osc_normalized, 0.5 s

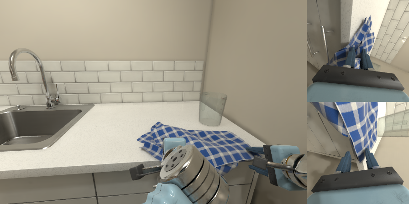R 331 414 907, 6 87 -50, 3 50 87, 44. L 56 435 936, 3 89 -46, 2 46 89, 20. Camera -21 94 1201, 9 95 -29, 100 -9 0

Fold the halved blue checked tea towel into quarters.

[0.030, -0.009, 0.009, 0.060, -0.005, 0.000, 0.24, 0.000, 0.000, 0.000, 0.000, 0.000, 0.000, 0.56]
